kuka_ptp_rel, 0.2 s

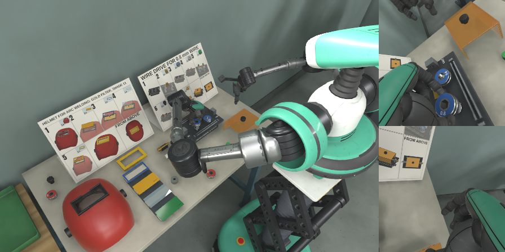R joints 72 26 -85 106 38 -107 112, 459 -55 152, 0 1 -100, 79 -62 0, 41, tips 15 8 124, 14 85 125, 6 44 74, -10 40 66, -21 39 60. L joints 59 52 -69 90 100 -62 -56, 475 167 104, 0 1 -100, -14 99 1, 21, tips 15 -21 124, 15 -70 126, 7 -45 63, -10 -43 56, -22 -42 50. Torso joints 366. Base. Camera -219 730 1032, 55 -41 -73, -60 -80 0

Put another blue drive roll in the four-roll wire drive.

L: PTP_REL {A1 -0.44, A2 -0.22, A3 -0.09, A4 -0.39, A5 -0.13, A6 0.38, A7 -0.42}
L: GRIP(5.7)
